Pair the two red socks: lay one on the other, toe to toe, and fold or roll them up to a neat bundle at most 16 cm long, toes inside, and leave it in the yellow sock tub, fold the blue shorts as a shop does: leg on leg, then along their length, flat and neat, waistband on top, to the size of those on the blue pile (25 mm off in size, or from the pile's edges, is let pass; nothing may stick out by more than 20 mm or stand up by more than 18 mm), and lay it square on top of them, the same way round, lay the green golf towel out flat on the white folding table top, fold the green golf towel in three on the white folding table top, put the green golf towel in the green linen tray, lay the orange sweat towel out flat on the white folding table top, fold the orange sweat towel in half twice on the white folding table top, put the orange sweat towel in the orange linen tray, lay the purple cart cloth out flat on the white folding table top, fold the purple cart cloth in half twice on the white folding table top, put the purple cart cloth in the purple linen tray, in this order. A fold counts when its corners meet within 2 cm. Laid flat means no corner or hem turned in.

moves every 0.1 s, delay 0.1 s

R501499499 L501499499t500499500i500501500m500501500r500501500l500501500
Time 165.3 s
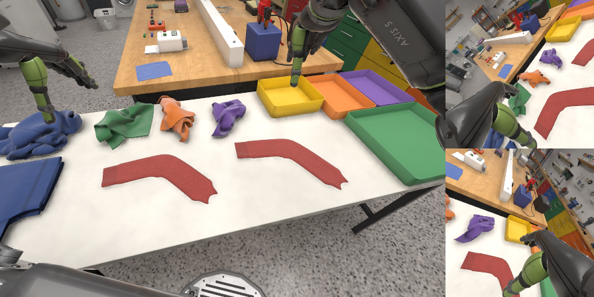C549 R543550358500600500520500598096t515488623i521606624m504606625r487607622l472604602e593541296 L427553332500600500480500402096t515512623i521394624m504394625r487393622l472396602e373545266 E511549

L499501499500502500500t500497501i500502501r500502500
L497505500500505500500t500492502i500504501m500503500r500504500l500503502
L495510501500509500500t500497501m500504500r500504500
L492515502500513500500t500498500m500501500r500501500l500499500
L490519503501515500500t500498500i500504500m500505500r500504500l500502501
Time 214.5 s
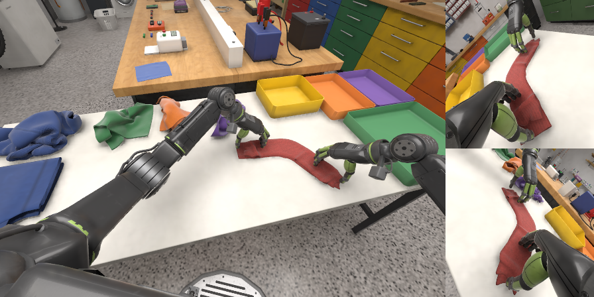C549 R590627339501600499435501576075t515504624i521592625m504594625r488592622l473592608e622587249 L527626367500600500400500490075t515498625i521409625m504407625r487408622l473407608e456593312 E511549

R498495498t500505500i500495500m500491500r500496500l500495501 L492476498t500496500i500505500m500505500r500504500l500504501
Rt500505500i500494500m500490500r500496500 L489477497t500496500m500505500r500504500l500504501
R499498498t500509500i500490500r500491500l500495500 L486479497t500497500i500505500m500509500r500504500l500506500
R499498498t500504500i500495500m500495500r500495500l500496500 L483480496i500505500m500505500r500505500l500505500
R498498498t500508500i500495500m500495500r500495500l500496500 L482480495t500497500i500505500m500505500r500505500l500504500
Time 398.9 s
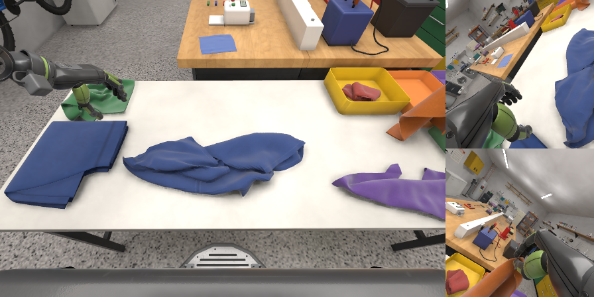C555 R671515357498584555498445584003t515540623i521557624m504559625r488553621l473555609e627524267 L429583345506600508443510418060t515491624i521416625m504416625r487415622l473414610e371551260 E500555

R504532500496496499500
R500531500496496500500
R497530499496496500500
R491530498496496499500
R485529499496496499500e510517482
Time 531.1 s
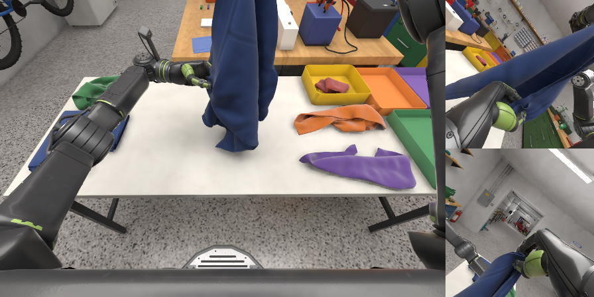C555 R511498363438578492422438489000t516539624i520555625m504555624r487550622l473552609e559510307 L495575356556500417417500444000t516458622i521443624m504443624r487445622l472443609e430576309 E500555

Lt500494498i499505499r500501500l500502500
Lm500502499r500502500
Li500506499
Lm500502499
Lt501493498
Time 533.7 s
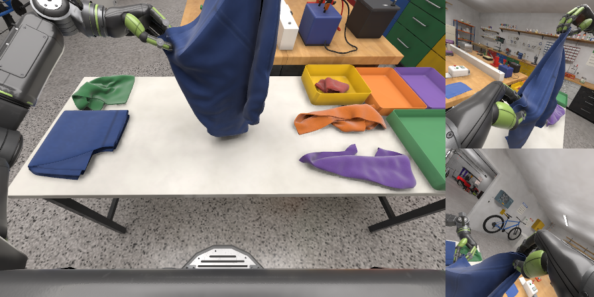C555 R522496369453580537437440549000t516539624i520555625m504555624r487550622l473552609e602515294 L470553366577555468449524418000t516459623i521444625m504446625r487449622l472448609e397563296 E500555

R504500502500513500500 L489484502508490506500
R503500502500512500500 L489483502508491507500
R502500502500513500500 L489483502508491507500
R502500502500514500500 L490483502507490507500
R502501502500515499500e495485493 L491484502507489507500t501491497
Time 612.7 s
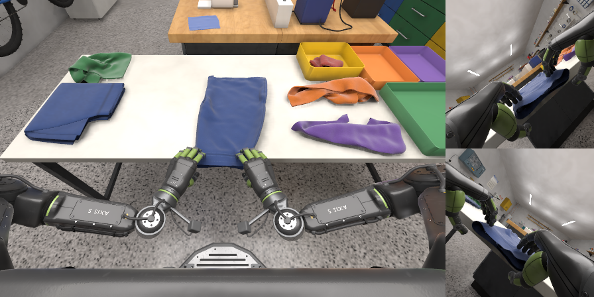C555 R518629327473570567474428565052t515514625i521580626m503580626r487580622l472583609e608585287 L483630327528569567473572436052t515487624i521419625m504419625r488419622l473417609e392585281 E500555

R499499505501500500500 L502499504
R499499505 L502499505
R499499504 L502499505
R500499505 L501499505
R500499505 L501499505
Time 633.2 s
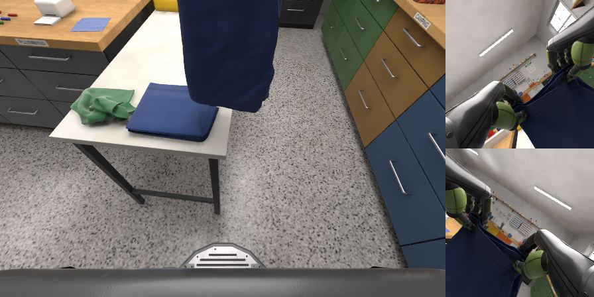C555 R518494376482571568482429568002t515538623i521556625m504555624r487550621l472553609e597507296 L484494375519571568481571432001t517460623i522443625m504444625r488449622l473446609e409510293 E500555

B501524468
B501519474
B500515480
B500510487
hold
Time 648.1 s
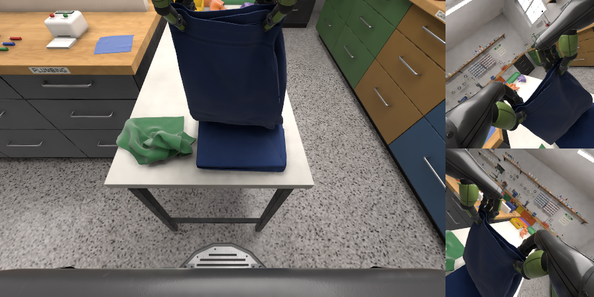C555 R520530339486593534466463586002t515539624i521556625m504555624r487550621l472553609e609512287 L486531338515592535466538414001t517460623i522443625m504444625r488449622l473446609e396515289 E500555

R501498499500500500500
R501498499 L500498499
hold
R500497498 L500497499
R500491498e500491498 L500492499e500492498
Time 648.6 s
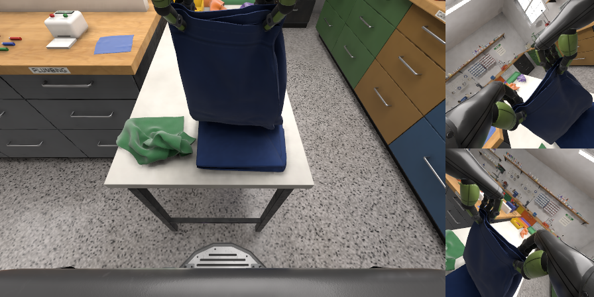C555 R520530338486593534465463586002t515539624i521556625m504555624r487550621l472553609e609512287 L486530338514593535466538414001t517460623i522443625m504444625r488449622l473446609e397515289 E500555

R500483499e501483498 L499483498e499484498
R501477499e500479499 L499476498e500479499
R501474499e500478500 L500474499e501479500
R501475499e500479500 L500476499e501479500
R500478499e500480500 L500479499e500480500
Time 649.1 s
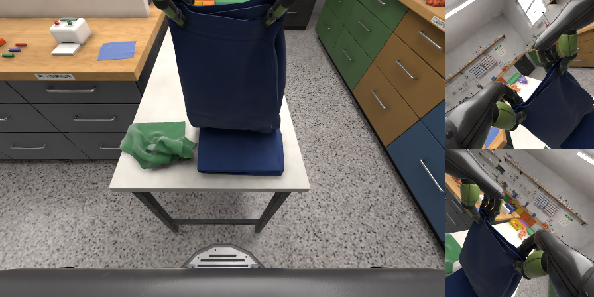C555 R520528338486593534465463586002t515539624i521556625m504555624r487550621l472553609e609512286 L486528338514593535466538414001t517460623i522443625m504444625r488449622l473446609e397515288 E500555

R500480498e500481500 L499480498e499482500
R500481498e501482500 L499481498e499482500
R501479498e501481500 L499480498e500481500
R501482499e501482500 L500482499e499482501
R501489499e501486501 L500489499e499487501
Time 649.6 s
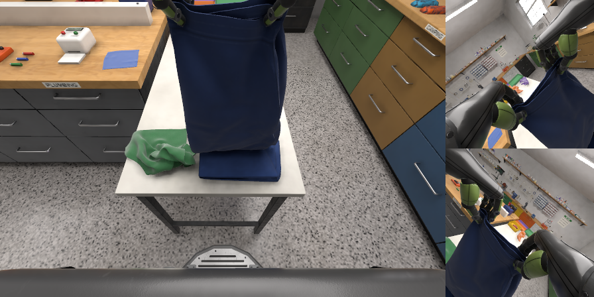C555 R520528338486593534465463586002t515539624i521556625m504555624r487550621l472553609e609512286 L486528338514593535466538414001t517460623i522443625m504444625r488449622l473446609e397515288 E500555

hold
R500499498
hold
L499497498500500500500
hold
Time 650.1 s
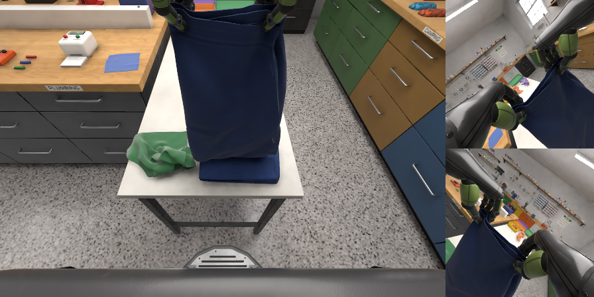C555 R520530338486593534465463586002t515539624i521556625m504555624r487550621l472553609e609512286 L486530338514593535466538414001t517460623i522443625m504444625r488449622l473446609e397514288 E500555

R500498499 L500498499
R501496502499500499500 L501497502498500501500
R501494506497500499500 L501494506497500501500
R501491510495501498500 L502491510495499502500
R502489513493501497500 L503490513494499503500
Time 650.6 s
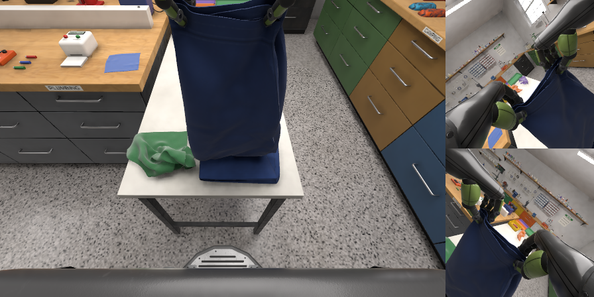C555 R520529340487594531465466587002t515539624i521556625m504555624r487550621l472553609e608511286 L486529340513594532465534413001t517460623i522443625m504444625r488449622l473446609e398514289 E500555

R502487516493501497500 L504489515493499503500
R502487517493501497500 L503489516492499503500
R502488517493501497500 L503490517493499503500
R502489517493501497500 L503490518493499503500
R501491518494501497500 L502491518493499502500
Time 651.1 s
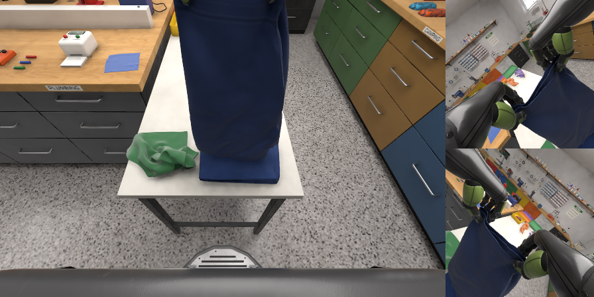C555 R521523349493598518465481592002t515539624i521556625m504555624r487550621l472553609e601508290 L488524349507598518466519408001t517460623i522443625m504444625r488449622l473446609e407510294 E500555

R500492518494501498500 L501493518494499502500
R500492518494501498500 L500494518495499502500e518494507
R500492518495501498500 L500495519495498502500
R500492519495501498500 L501494519495498502500
R501493519495501498500 L501495519495499502500
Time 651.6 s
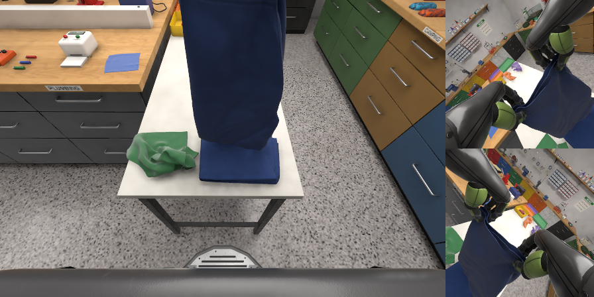C555 R522520360497600506466494594001t515539623i521556625m504555624r487550621l472553609e591506296 L488521359503600506467507406001t517460623i522443625m504444625r488449622l473446609e417507298 E500555

R501493520496501498500e475495507 L500495519495499502500
R501494520496502498500e473495507 L501496520496499502500
R500494517496501498500e475497508 L500497517497499502500
R500496514497501498500e477499508 L500497514497499501500
R500497510e482500505 L500498510498499501500
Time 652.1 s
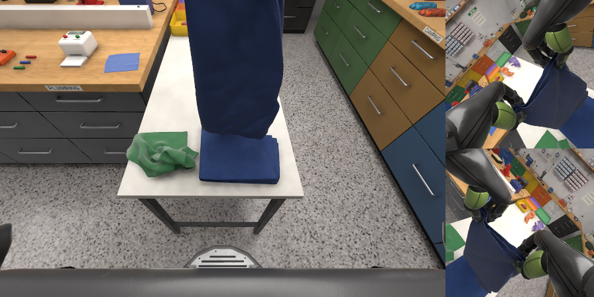C555 R522518370501600496468504595001t515539623i521556625m504555624r487550621l472553609e578504300 L489520370499600497469497405001t516460623i522443625m504444625r488449622l473446609e430506302 E500555

R500498506499500499500 L500499506
R500497501500500500500 L500498501500500500500
L499498499
hold
hold
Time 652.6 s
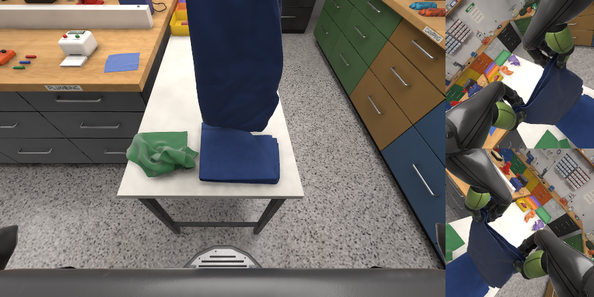C555 R522517373502600495468505595001t515539623i521556625m504555624r487550621l472553609e573503301 L489519373499600495469495405001t516460623i522443625m504444625r488449622l473446609e435506303 E500555

L500499498
hold
hold
hold
hold
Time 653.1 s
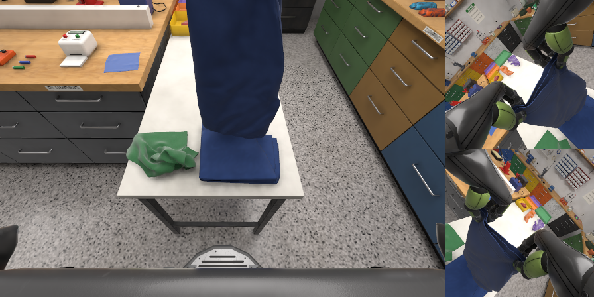C555 R522517373502600495468505595001t515539623i521556625m504555624r487550621l472553609e573503301 L489519373499600495469495405001t516460623i522443625m504444625r488449622l473446609e435506303 E500555

hold
hold
hold
hold
hold
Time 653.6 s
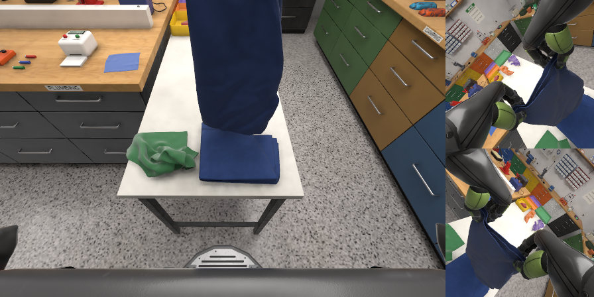C555 R522517373502600495468505595001t515539623i521556625m504555624r487550621l472553609e573503301 L489519373499600495469495405001t516460623i522443625m504444625r488449622l473446609e435506303 E500555

hold
hold
hold
hold
hold
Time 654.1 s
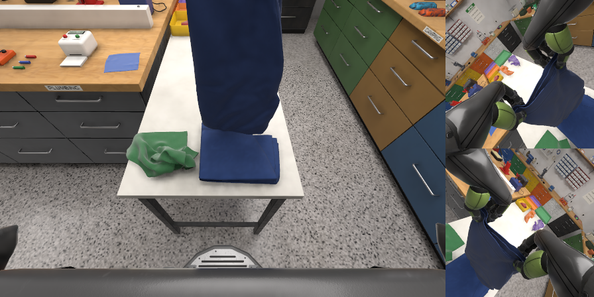C555 R522517373502600495468505595001t515539623i521556625m504555624r487550621l472553609e573503301 L489519373499600495469495405001t516460623i522443625m504444625r488449622l473446609e435506303 E500555

hold
hold
hold
hold
hold
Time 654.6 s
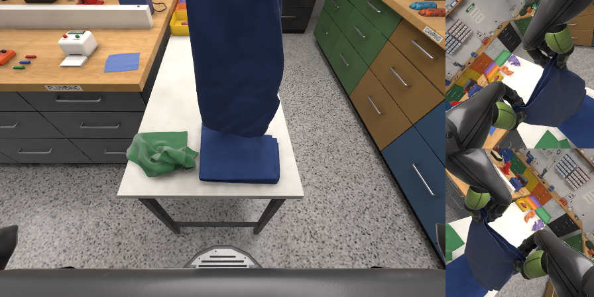C555 R522517373502600495468505595001t515539623i521556625m504555624r487550621l472553609e573503301 L489519373499600495469495405001t516460623i522443625m504444625r488449622l473446609e435506303 E500555

hold
hold
hold
hold
hold
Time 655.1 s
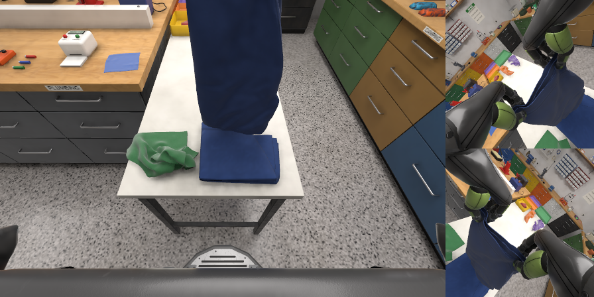C555 R522517373502600495468505595001t515539623i521556625m504555624r487550621l472553609e573503301 L489519373499600495469495405001t516460623i522443625m504444625r488449622l473446609e435506303 E500555

hold
hold
hold
hold
hold
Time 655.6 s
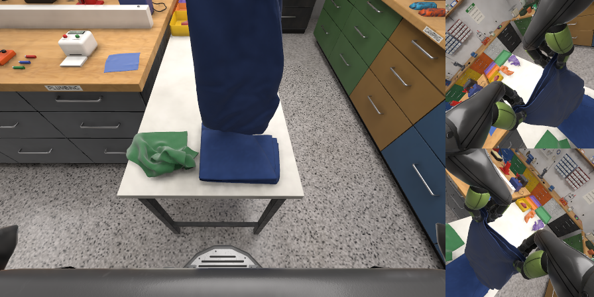C555 R522517373502600495468505595001t515539623i521556625m504555624r487550621l472553609e573503301 L489519373499600495469495405001t516460623i522443625m504444625r488449622l473446609e435506303 E500555

hold
hold
hold
hold
hold
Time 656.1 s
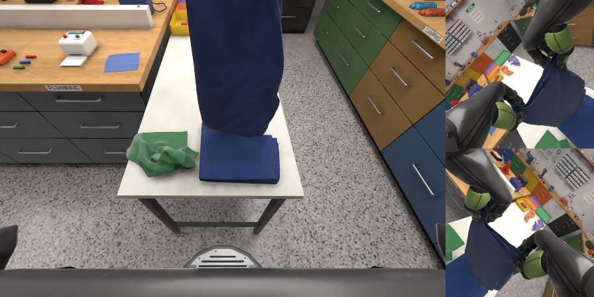C555 R522517373502600495468505595001t515539623i521556625m504555624r487550622l472553609e573503301 L489519373499600495469495405001t516460623i522443625m504444625r488449622l473446609e435506303 E500555

hold
hold
hold
hold
hold
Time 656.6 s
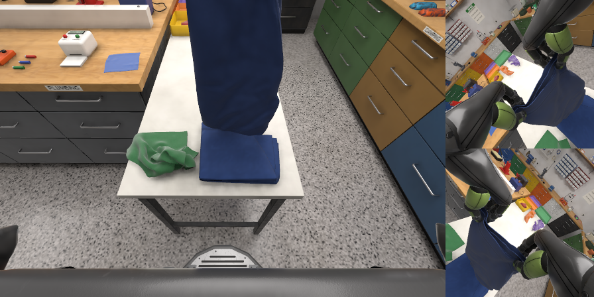C555 R522517373502600495468505595001t515539623i521556625m504555624r487550621l472553609e573503301 L489519373499600495469495405001t516460623i522443625m504444625r488449622l473446609e435506303 E500555

hold
hold
hold
hold
hold
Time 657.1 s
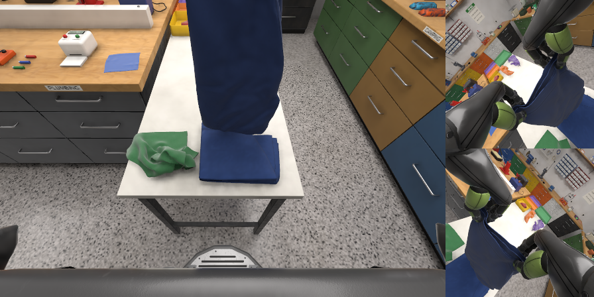C555 R522517373502600495468505595001t515539623i521556625m504555624r487550621l472553609e573503301 L489519373499600495469495405001t516460623i522443625m504444625r488449622l473446609e435506303 E500555

hold
hold
hold
hold
hold
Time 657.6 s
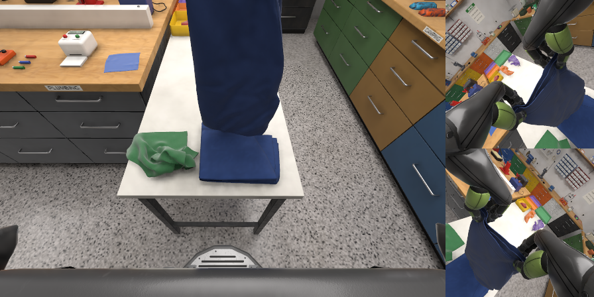C555 R522517373502600495468505595001t515539623i521556625m504555624r487550621l472553609e573503301 L489519373499600495469495405001t516460623i522443625m504444625r488449622l473446609e435506303 E500555

hold
hold
hold
hold
hold
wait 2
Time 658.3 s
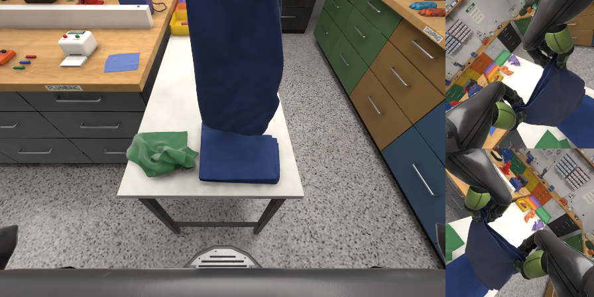C555 R522517373502600495468505595001t515539623i521556625m504555624r487550621l472553609e573503301 L489519373499600495469495405001t516460623i522443625m504444625r488449622l473446609e435506303 E500555

hold
hold
hold
R501499499
R501503500 L500503500
R502508501 L501509502500500501500
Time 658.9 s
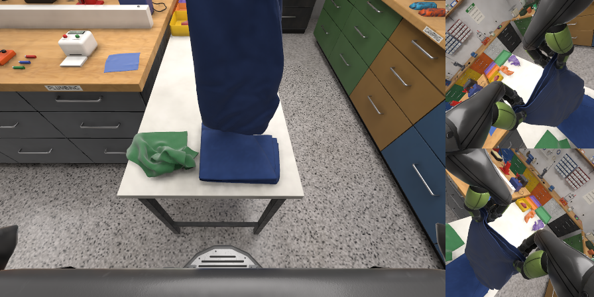C555 R522517373502600495468505595001t515539623i521556625m504555624r487550621l472553609e573503301 L489520373499600495469495405001t516460623i522443625m504444625r488449622l473446609e435506303 E500555

R503513502 L502514503
R503516501 L503516502
R502516498 L502516499
R501515495 L500515494
R499513488 L498514488
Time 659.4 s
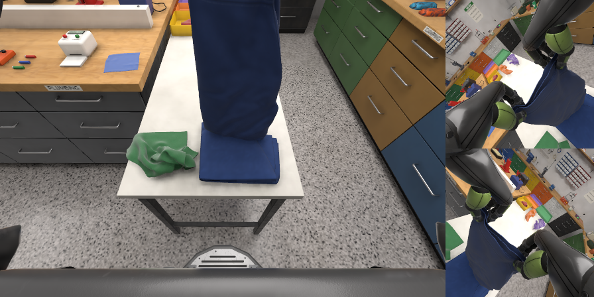C555 R523526374502600495468505595001t515539623i521556625m504555624r487550622l472553609e577507302 L490528374498600495469495405001t516460623i522443625m504444625r488449622l473446609e433509305 E500555

R498512481 L498512482e483503497
R498510477499499500500 L498511477
R499509476 L497510476500501500500
R498510477500499500500e514501495 L497510478
R498510479500499500500e512501495 L497510480
